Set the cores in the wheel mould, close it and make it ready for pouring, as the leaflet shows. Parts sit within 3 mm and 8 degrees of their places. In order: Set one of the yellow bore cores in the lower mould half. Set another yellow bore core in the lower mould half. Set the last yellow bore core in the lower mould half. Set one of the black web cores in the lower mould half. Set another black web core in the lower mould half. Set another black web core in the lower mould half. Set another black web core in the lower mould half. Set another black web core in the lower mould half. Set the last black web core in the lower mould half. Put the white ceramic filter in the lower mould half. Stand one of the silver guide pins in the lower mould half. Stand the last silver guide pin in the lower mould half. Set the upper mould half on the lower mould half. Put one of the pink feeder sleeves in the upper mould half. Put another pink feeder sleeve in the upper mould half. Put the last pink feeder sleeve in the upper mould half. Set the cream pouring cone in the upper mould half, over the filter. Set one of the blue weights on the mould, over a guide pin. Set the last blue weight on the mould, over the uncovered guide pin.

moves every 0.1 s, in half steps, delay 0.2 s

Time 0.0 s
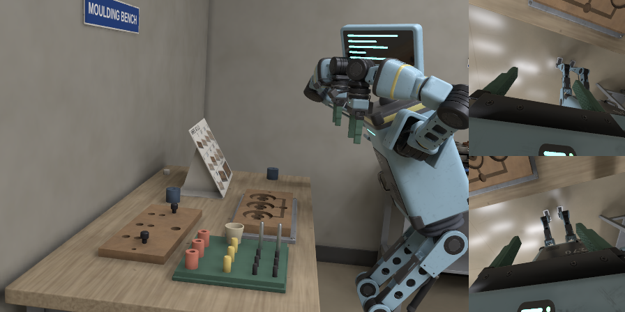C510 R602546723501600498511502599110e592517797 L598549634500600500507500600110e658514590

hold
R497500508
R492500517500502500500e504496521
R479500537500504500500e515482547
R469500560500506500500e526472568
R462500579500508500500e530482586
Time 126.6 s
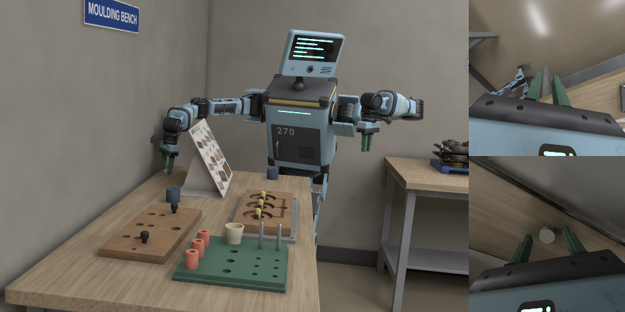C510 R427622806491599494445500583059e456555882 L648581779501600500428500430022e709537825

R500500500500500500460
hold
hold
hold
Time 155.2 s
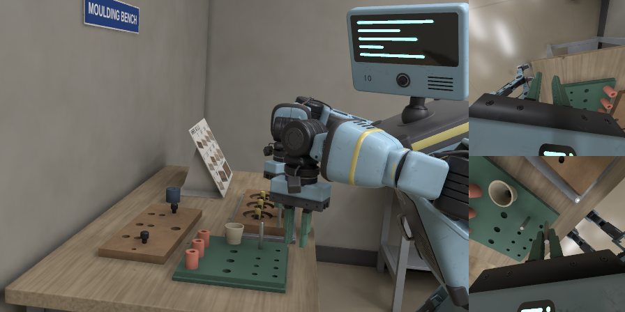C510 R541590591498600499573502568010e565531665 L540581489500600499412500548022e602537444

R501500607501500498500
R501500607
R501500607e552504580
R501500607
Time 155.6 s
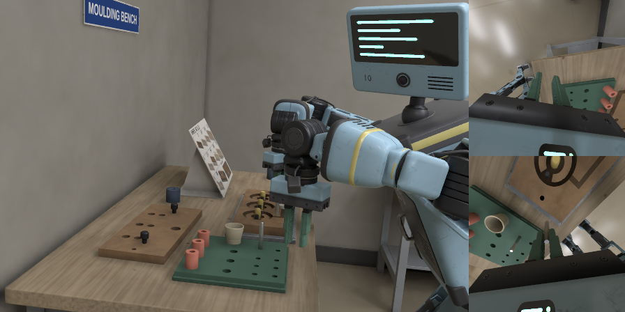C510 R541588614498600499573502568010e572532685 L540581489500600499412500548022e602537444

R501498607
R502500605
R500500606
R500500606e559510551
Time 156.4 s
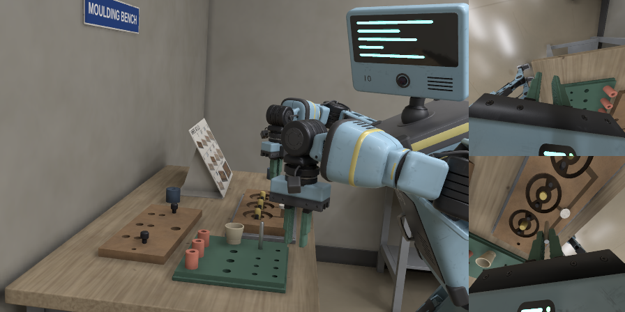C510 R541589660499600499573502568010e597538714 L540582489500600499412500548022e602537444

R500500606e546516525
R500498606e544512521
R501502607e539510518
R501502607500500500500e532512514
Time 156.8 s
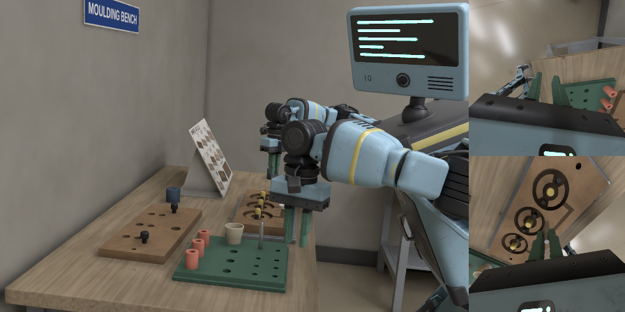C510 R541588686498600499573502568010e611542722 L540581489500600499412500548022e602537444

R501506601e526510509
R499514593e520508507
R500522568
R500530543
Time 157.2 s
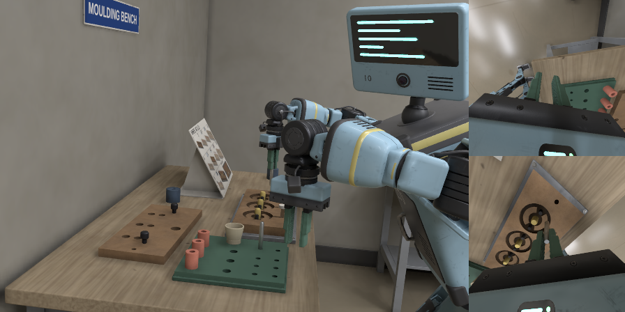C510 R541589706499600499573502568010e617544724 L540582489500600499412500548022e602537444

R500532520
R501526506
R501514498
hold
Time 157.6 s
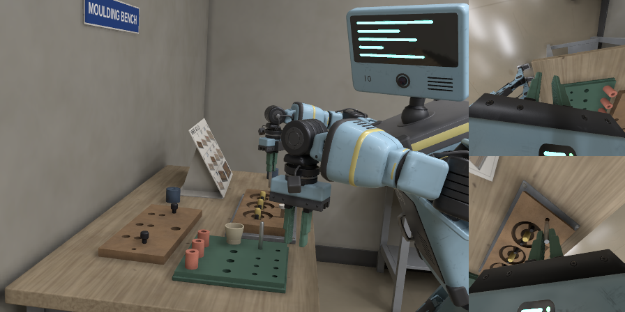C510 R541595717499600499573502568010e619546725 L540581489500600499412500548022e602537444

hold
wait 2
R500502500
R500506500
R500510500
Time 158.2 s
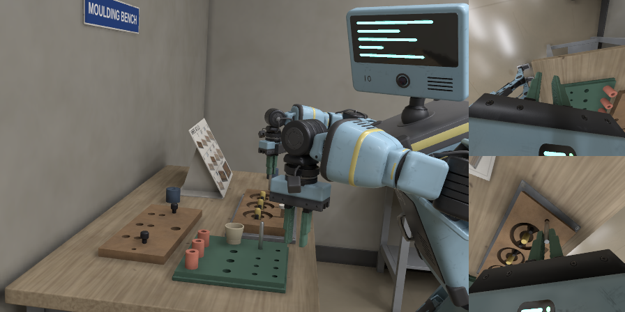C510 R541597717498600499573502568010e619546725 L540581489500600499412500548022e602537444

R500510500
R500510500
R500510500
R500512500
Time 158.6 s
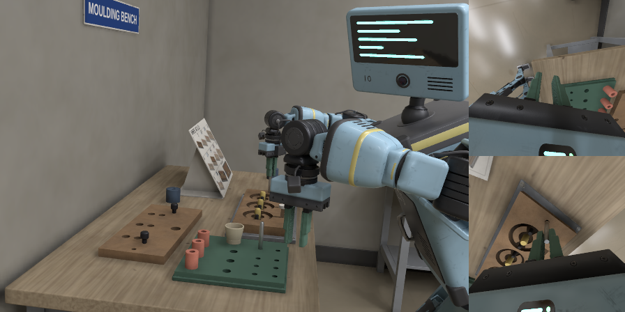C510 R541600717498600499573501568010e619547725 L540581489500600499412500548022e602537444

R500512500
R501510498
R501510498
R500510500
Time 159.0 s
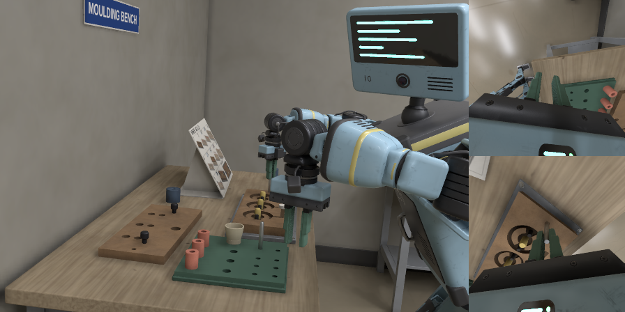C510 R541602717498600499573502568010e619547725 L540581489500600499412500548022e602537444

R500510500
R498510499
R500512500
R500510500
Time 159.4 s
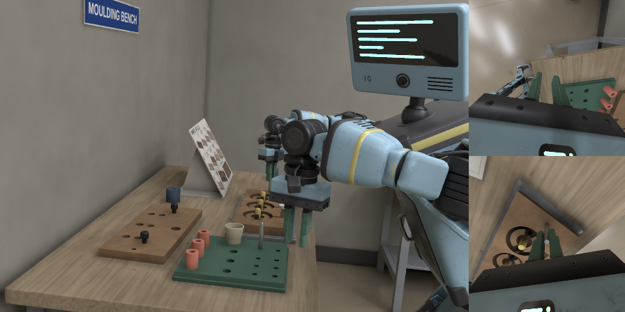C510 R541604717498600499573502568010e619548725 L540581489500600499412500548022e602537444

R500510500
hold
R500504500
hold
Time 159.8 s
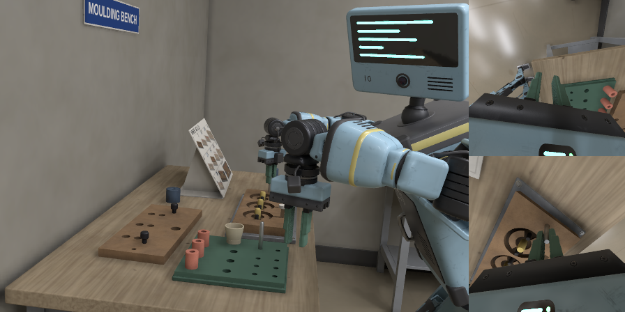C510 R541606717498600499573502568010e619548725 L540581489500600499412500548022e602537444

hold
R500500500
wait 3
R500500500500500500515
R500500500500500500510
hold
hold
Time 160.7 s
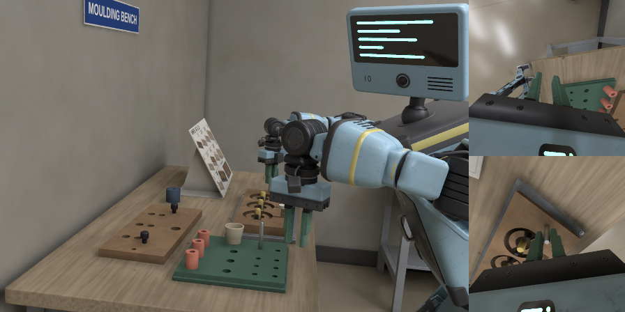C510 R541606717498600500573501568023e619548725 L540581489500600499412500548022e602537444

R500496500
R500488500
R500476500
R500462500
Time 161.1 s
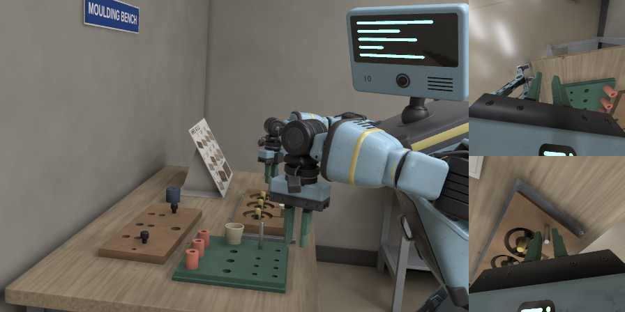C510 R541606717498600500573501568020e619548725 L540581489500600499412500548022e602537444

R499452492
R496444472
R495448448501500498507
R492462421
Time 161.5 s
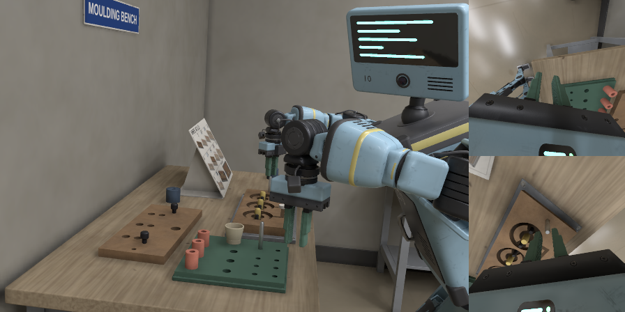C510 R541597715498600499573502568020e619547725 L540581489500600499412500548022e602537444

R490478401
R489490393e463484482
R489496393e457482477
R490500394e453486476
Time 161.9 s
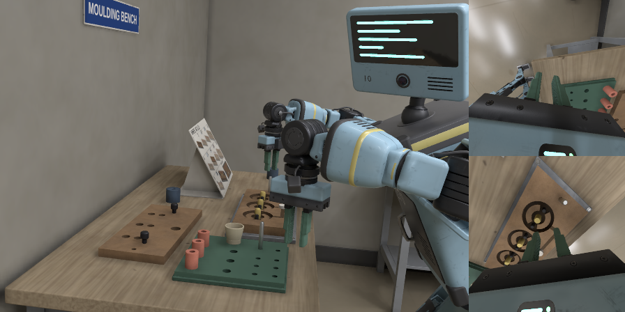C510 R539589697499600500573501568027e614544723 L540581489500600499412500548022e602537444

R490502391e446490471
R487498392e447482467
R489500393
R489500393
